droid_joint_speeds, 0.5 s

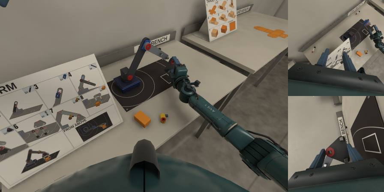R joints 34 21 -44 73 -58 -23 6, 697 -151 108, 99 14 1, 0 0 -100, 69. L joints 148 66 -103 114 -76 92 -150, 410 290 462, 57 -5 -82, -27 -95 -13, 43. Torso joints 413. Base. Head 0 48. Camera 108 0 519, 67 0 -74, 0 -100 0

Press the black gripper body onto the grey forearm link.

[0.06, -0.11, 0.02, -0.15, -0.10, 0.02, 0.07, 0.46, 0.00, 0.00, 0.00, 0.00, 0.00, 0.00, 0.00, 0.61, 0.000, 0.000, 0.000, 0.000, 0.00, 0.00]
